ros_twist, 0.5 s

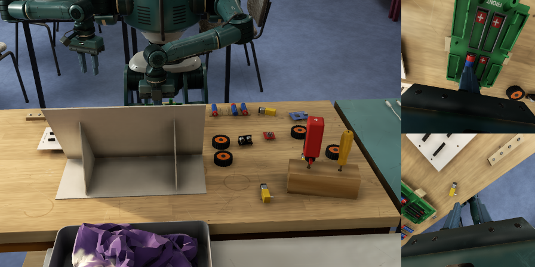R 321 -251 172, 0 0 -100, -43 -91 0, 35. L 470 -19 73, 0 0 -100, 0 100 0, 0. Base. Camera 1807 39 844, -84 5 -54, 6 100 0

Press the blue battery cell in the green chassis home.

right_twist: {linear: {x: 0.000, y: 0.000, z: 0.000}, angular: {x: 0.00, y: 0.00, z: 0.00}}
right_gripper: {position: 0.035}
left_twist: {linear: {x: 0.000, y: 0.000, z: -0.007}, angular: {x: 0.00, y: 0.00, z: 0.00}}
left_gripper: {position: 0.001}
cmd_vel: {linear: {x: 0.000, y: 0.000}, angular: {z: 0.000}}
